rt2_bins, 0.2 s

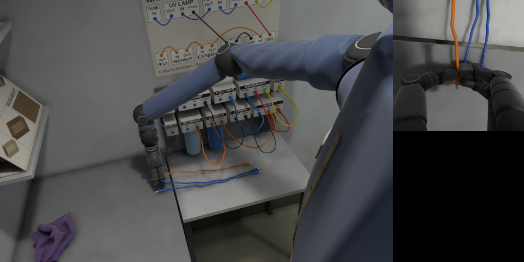R 855 -394 794, -3 3 -100, -64 77 5, 2, tips 0 -14 157, 15 8 161, -15 13 159. Base. Camera 152 473 1883, 38 -70 -61, -91 -41 -9

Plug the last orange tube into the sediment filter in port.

0 127 140 166 126 128 120 255 128 128 129 128 128 128 128 129 128 128 128 128
